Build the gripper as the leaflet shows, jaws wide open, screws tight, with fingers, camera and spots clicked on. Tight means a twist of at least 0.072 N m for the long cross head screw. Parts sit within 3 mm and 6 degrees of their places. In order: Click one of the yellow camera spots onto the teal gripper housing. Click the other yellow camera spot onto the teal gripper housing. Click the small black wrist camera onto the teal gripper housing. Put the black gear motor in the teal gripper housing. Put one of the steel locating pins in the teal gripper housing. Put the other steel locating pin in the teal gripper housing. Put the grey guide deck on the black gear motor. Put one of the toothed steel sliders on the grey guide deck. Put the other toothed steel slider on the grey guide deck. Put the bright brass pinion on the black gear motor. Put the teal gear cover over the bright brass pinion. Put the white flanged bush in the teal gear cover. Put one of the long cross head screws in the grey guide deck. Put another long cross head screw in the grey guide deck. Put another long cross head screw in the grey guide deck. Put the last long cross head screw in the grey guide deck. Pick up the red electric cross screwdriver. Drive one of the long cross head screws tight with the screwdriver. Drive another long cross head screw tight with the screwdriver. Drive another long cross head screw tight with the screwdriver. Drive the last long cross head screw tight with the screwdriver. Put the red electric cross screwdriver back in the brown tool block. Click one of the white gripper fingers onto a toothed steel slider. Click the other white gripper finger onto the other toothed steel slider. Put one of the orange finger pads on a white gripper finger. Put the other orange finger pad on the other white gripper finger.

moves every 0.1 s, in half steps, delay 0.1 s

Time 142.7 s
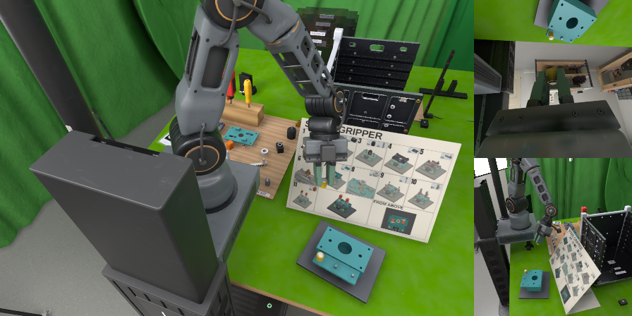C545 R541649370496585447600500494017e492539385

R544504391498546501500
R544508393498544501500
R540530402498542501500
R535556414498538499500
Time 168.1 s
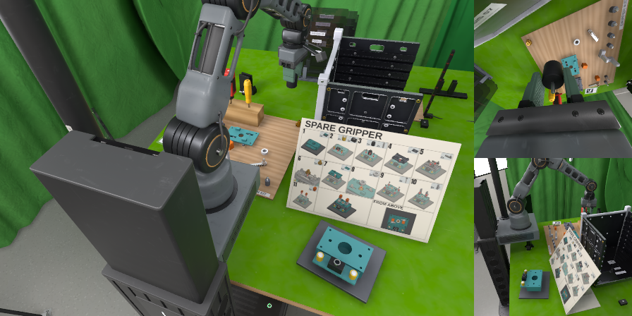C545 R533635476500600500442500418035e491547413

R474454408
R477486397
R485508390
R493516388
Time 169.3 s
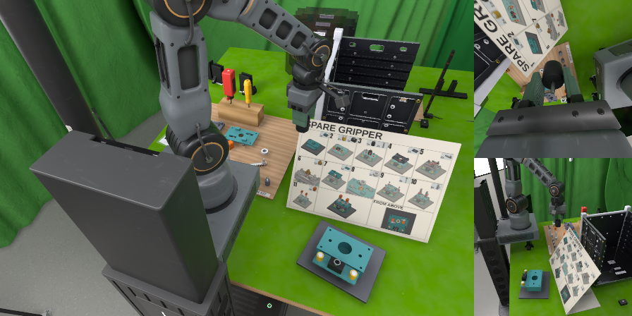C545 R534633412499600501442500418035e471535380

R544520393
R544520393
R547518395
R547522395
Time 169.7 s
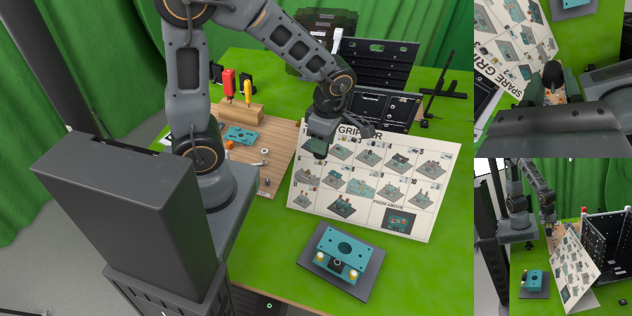C545 R542637390499600501442500418035e476535379

R545530397
R540544402
R533564415
R529584428
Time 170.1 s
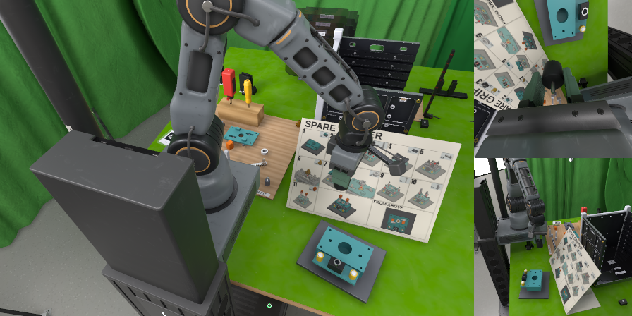C545 R550642371499600501442500418035e488538375

R521598447
R515606461
R510610475
R506610484
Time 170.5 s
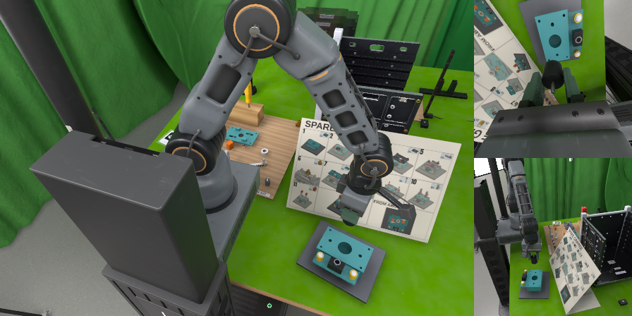C545 R556663357499600501442500418035e506546368

R503602489
R500588494
R499558498
R500528500
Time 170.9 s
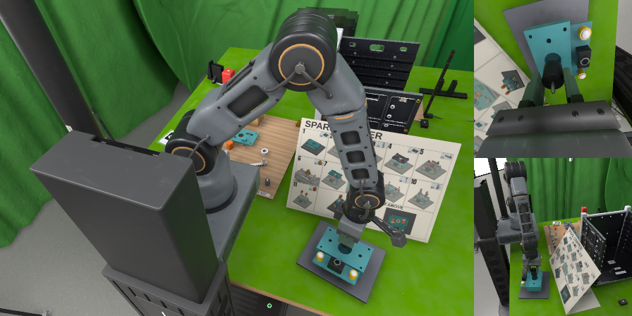C545 R557684354499600500442500418035e521558363

hold
hold
hold
R500502500
R500506500
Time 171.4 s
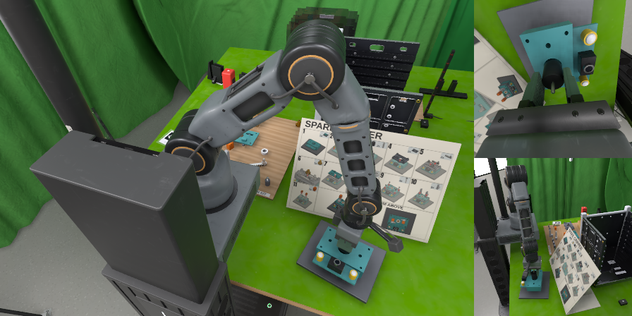C545 R557688354500600500442500418035e523561363

R500514500
R500520500
R500526500
R502526499
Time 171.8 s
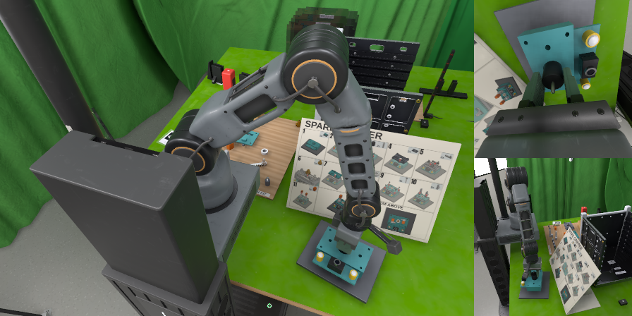C545 R557690354500600500442500418035e525563362

R500524500
R500520500
hold
R500502500
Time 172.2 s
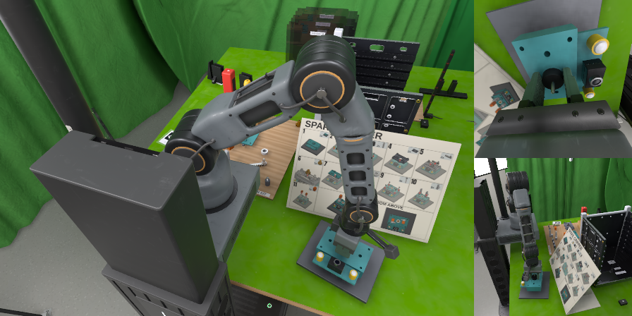C545 R557696354500600500442500418035e528567361

hold
hold
R500502500500500500511
hold
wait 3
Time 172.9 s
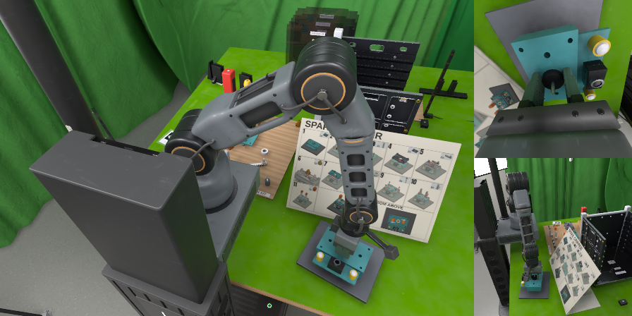C545 R557697354500600500442500418039e529567361

hold
R500492500
R500482500
R500472500
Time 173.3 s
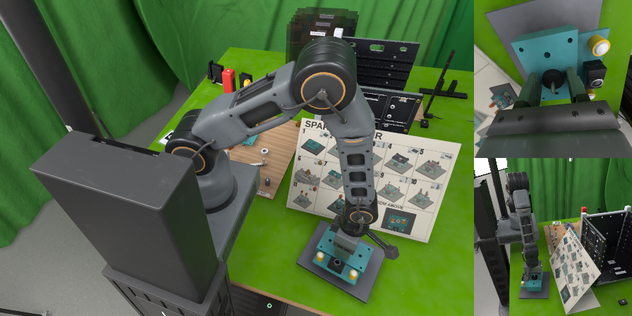C545 R557696354500600500442500418046e528567361

R500464500
R499442502
R499410504
R500388508500500500480
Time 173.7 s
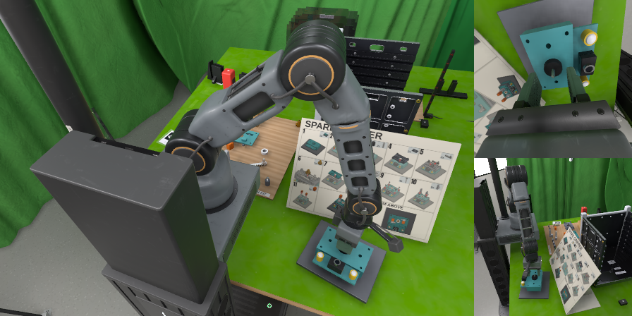C545 R557686354500600500442500418046e523561363

R501384510
R500386516
R500388525
R500390537501498502500
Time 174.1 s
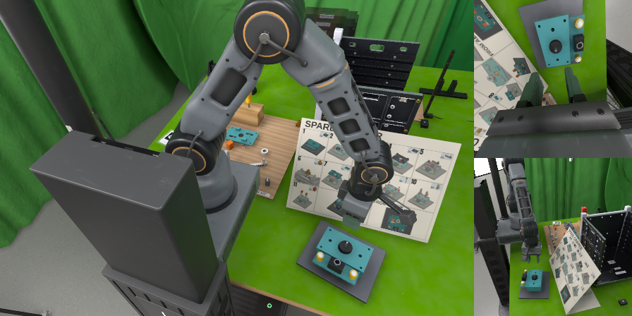C545 R557661357500600500442500418035e507547368

R499396550
R498406563500498500500
R496418578500498500500
R492436593
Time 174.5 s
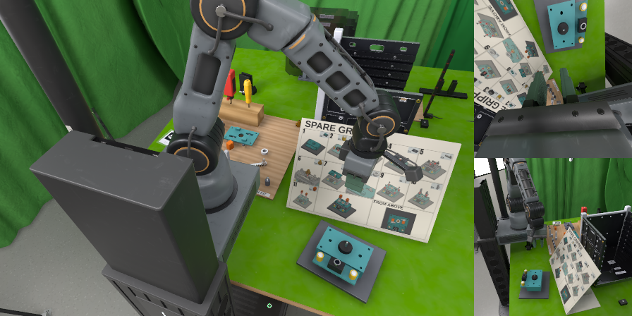C545 R556640368500600500444500417026e491539375

R486462605501496502500
R480484611
R470498613502496499500
R461506612502496499500
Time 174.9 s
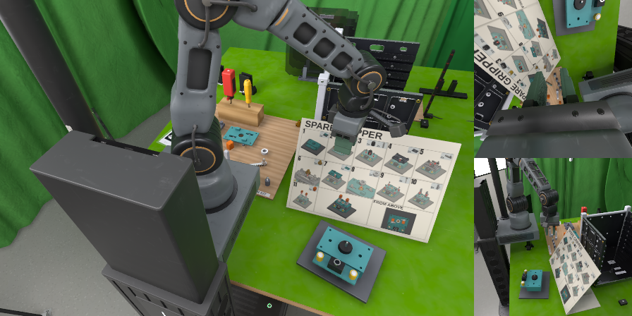C545 R553633390500600499445499416026e483537380

R452508608502496501500
R445510604501494502500
R437510597500494500500
R427510592502496499500
